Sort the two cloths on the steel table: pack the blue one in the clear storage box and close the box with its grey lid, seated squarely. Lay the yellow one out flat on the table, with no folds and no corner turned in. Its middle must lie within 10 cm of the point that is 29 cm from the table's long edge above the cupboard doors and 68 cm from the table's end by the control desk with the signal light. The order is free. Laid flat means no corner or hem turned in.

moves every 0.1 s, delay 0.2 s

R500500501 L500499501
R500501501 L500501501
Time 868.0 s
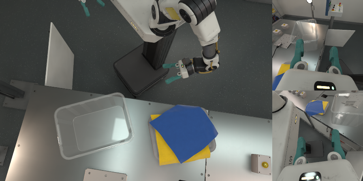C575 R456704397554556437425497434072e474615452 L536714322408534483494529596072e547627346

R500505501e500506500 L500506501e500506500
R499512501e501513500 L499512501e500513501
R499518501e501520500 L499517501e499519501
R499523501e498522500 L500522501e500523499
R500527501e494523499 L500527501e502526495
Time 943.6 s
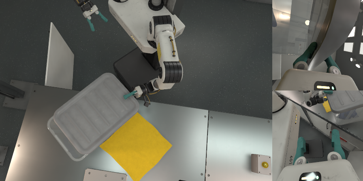C575 R456735397554556437425497434072e475646453 L488764305413480456518402508022e540697319

hold
L500499501500500500500
L504499504501503498500
L512500509501509495500
L519502513502514492500
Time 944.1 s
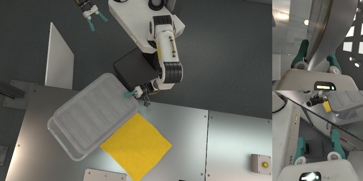C575 R456735397554556437425497434072e475646453 L488764306412480457518402508048e540697319

L522502515502517491500
L523502516502517490500
L523501515502517490500
L518493513501516489493
L511481510498514486500
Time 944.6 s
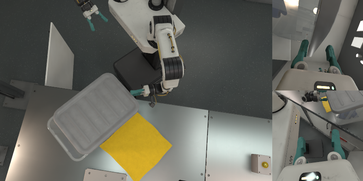C575 R456735397554556437425497434072e475646453 L498766312402494479505400502048e540691321

L505471508496512484485
L502466506495510484500
L493468502495507483490
L480476497495502483500
L467485491495496483490
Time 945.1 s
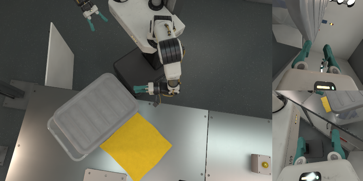C575 R456735397554556437425497434072e475646452 L502754315402520499480402508029e535672331

L458494487495490484500
L453499484496487485493
L453501484496486486500
L458505486496487487495
L467512490497489490500
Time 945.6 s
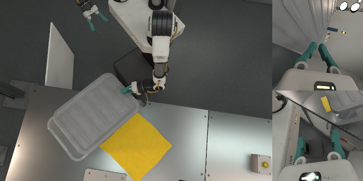C575 R456735397554556437425497434072e475646453 L480750308414548483450414510005e524655352

L478517493498493493500
L490520497
L498517500499498499500
L502509501499499500500
hold
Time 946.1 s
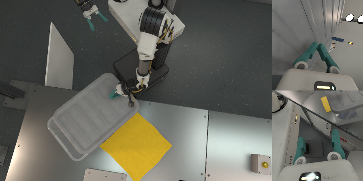C575 R456735397554556437425497434072e475646453 L470758305422556473441420507000e517658350

L501499501
hold
hold
hold
hold
L501500500
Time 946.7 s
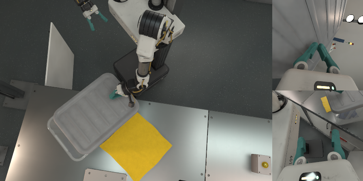C575 R456735397554556437425497434072e475646453 L470759305422556472441420507000e517658350

hold
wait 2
L500500502
L500502502
L501504501
L501505501
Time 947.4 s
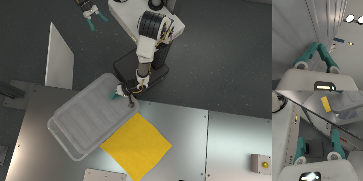C575 R456735397554556437425497434072e475646453 L470760305422556472441420507000e517659349

L501505501
L501505501
L501505501
L501505501
L498504499
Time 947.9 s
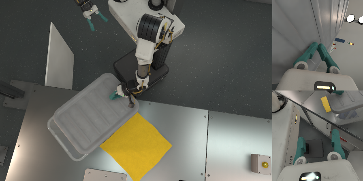C575 R456735397554556437425497434072e475646453 L470762305421555472441420507000e515660347

L493504494
L488503490
L485503487
L485503487
L486503487
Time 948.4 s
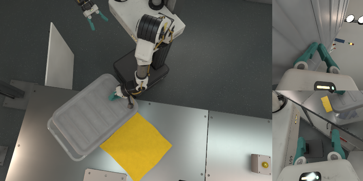C575 R457735398554556437425497434072e475646453 L468762303421555472441420507000e515661346

L486503488
L487503488
L489503490
L490503492
L493504494
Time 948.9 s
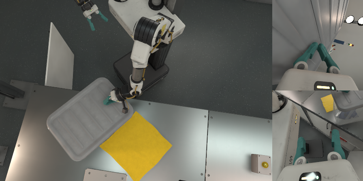C575 R456735398554556437425497434072e475646453 L462761297421555473441420507000e512663345

L496505497
hold
L499503500
hold
hold
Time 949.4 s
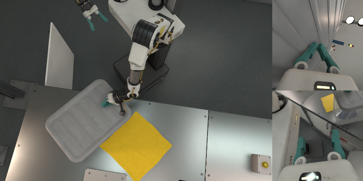C575 R456735397554556437425497434072e475646453 L459762295422556472441420507000e511664344

hold
L500489500500500500514
L500477501500500500520
L503464505
L508458510500500500540
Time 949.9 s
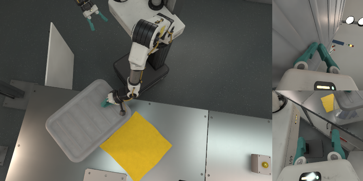C575 R456735397554556437425497434072e475646453 L459760294421555472441420507000e513662347

L516459518500500500540
L521464523500500500540
L521471523500501500528
L517479519
L510489511
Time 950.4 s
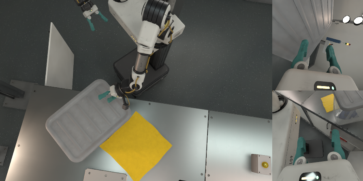C575 R456735397554556437425497434072e475646453 L464742301422555472441420507059e522652360

L504496504
hold
hold
hold
hold
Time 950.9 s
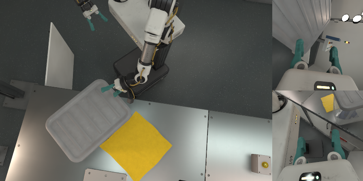C575 R456735397554556437425497434072e475646453 L469737305422556473441420507072e527648368

hold
hold
hold
hold
hold
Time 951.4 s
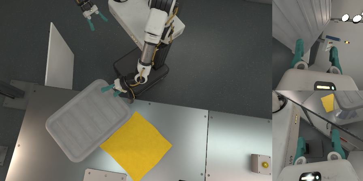C575 R456735397554556437425497434072e475646453 L469737305421556473441420507072e527648368

hold
hold
hold
hold
hold
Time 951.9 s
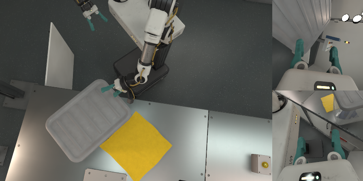C575 R456735397554556437425497434072e475646453 L469737305421556473441420507072e527648368

done
